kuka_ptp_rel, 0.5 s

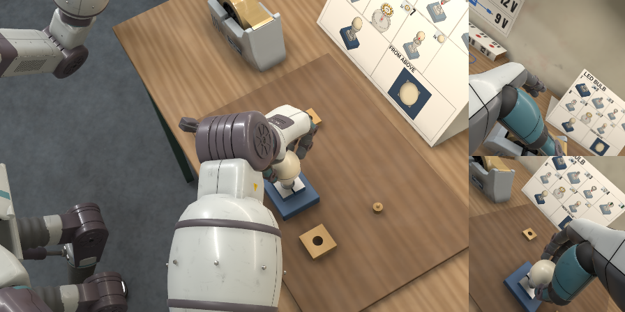R joints 105 68 -57 132 73 -74 34, 624 -213 126, 0 0 -100, 88 47 0, 45, tips 21 23 153, 33 88 154, 9 89 155. L joints 56 34 11 138 45 -84 91, 680 257 223, 50 -77 -40, -81 -58 10, 119, tips 21 13 152, 30 -130 154, 6 -130 154. Torso joints 279. Camera 460 -693 957, 9 53 -84, 92 -37 -14

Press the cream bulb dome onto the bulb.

R: PTP_REL {A1 -0.30, A2 -0.10, A3 0.00, A4 -0.13, A5 -0.27, A6 0.12, A7 -0.07}
R: GRIP(30.4)
